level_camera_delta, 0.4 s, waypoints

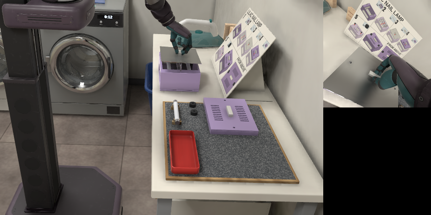R 104 550 1421, 0 100 0, 100 0 4, 6, tips 14 36 123, 17 57 124, 5 57 124, -9 41 57, -20 38 54. Base. Camera 685, 3 50 86, 100 -5 0

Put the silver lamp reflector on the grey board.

R501485498500500500494t504533483i503481491m500486493r500500499l500501500 B500500500
